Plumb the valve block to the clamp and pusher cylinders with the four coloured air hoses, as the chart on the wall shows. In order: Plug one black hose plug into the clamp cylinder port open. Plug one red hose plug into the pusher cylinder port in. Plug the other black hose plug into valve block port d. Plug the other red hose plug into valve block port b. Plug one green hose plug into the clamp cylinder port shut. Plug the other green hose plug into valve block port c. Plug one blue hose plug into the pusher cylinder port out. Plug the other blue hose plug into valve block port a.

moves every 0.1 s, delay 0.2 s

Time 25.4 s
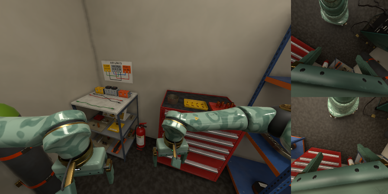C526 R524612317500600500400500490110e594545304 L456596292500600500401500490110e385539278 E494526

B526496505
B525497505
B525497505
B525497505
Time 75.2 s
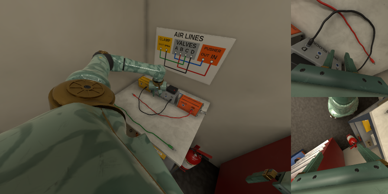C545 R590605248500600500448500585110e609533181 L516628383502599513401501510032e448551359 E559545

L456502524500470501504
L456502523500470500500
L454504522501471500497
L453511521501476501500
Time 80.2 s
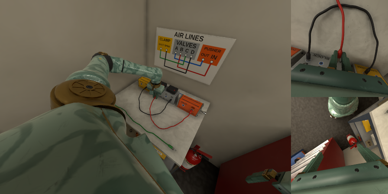C545 R590605248500600500448500585110e609533181 L518634385507599509419500558014e448553359 E559545

hold
hold
L499499500
hold
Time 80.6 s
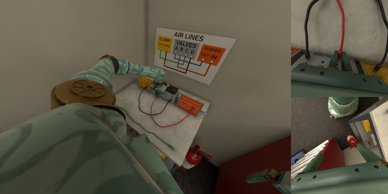C545 R590605248500600500448500585110e609533181 L522637389507599510423500564014e455556359 E559545

hold
L500500500
L502500501
L503501502
L504501503
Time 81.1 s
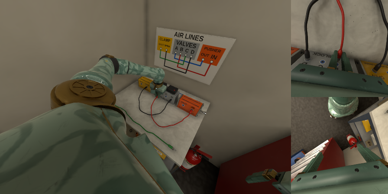C545 R590605248500600500448500585110e609533181 L522637389507599510423500563014e455556359 E559545

L503501503500499499500
L503500503
L503500504500500500500
L503499504
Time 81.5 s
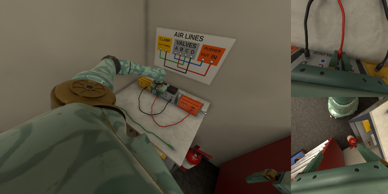C545 R590605248500600500448500585110e608533181 L523638390508599510422500563014e456557359 E559545

L503499504
L504500504
L504501505
L505501505
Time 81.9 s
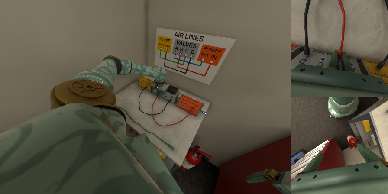C545 R590605248500600500448500585110e609533181 L525638392508599510422500563014e458558360 E559545

L505501505
L505500505
L506500507
L507500508
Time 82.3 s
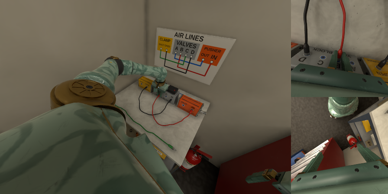C545 R590605249500600500448500585110e609533181 L526638393507599509422500563014e460558360 E559545

L506500507
L501500501501500499500
hold
hold
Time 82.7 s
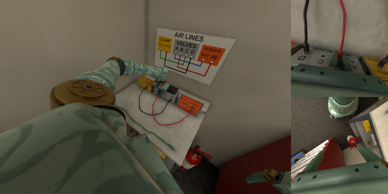C545 R590605249500600500448500585110e609533182 L527638394506599508422500563014e463559361 E559545

hold
hold
hold
L500500499
